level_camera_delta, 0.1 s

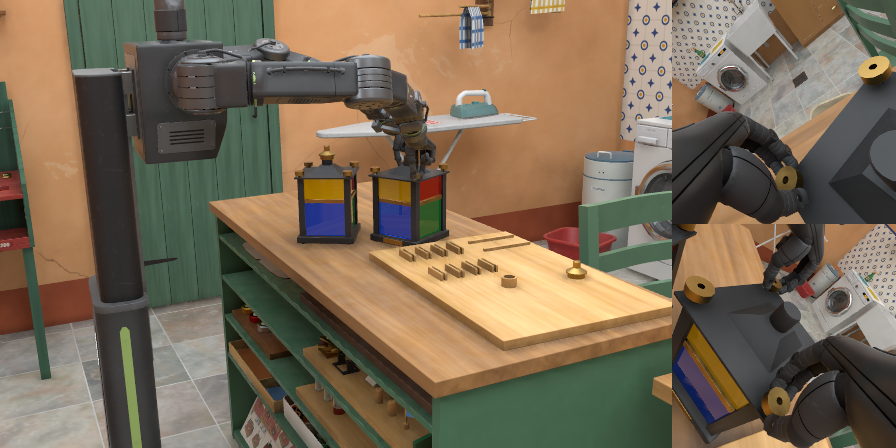R 184 382 1830, 1 100 -1, 41 1 91, 18, tips 10 23 104, 20 54 105, 5 53 104, -8 34 52, -17 33 47. L 172 382 2006, -1 100 0, -81 0 -59, 17, tips 14 -23 104, 20 -52 105, 5 -54 104, -8 -34 52, -17 -33 47. Base. Camera 572, -1 26 96, 100 3 0

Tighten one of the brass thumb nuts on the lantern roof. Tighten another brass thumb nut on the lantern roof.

R498499502502547500485t504511497i499495498m500498499r500500498l500500498 L500498502499548499485t498490497i499504499m499504499r500500498l500500498 B500500500
